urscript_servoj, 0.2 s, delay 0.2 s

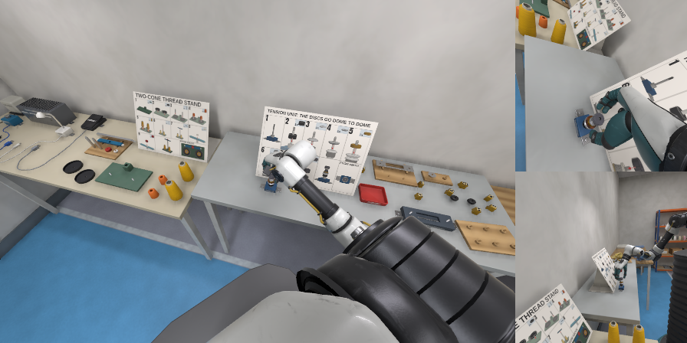R joints -3 32 116 24 -73 15, 432 -348 89, 0 0 -100, 100 -1 0, 43, tips 15 18 124, 24 76 126, 6 76 125, -10 40 66, -21 39 60. Torso joints 440. Base. Head -32 50. Camera 56 -46 688, 54 -34 -77, -53 -85 0
servoj([-0.0492, 0.5519, 2.0273, 0.4257, -1.2773, 0.2570])
rq_move(141)
set_thumb([0.015, 0.018, 0.124])
set_index([0.024, 0.076, 0.126])
set_middle([0.006, 0.076, 0.125])
set_ring([-0.010, 0.040, 0.066])
set_little([-0.021, 0.039, 0.060])
set_torso([0.440])
set_base([0.000, 0.000, 0.0000])
set_head([-0.5596, 0.8728])

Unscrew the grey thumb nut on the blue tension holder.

servoj([0.0516, 0.2327, 1.9601, -0.1660, -1.4923, 0.6597])
set_base([0.000, 0.000, 0.0002])
